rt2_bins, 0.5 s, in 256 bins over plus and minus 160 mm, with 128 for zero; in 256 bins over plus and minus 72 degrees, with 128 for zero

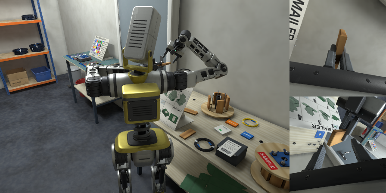R 351 -238 1225, 57 28 -77, 23 85 48, 64. L 406 -205 1170, 50 -87 0, 27 15 95, 11. Base. Camera -932 86 1620, 88 -11 -46, -13 -99 -2

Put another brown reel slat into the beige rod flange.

0 132 131 136 142 142 106 144 128 128 128 115 149 127 254 128 128 128
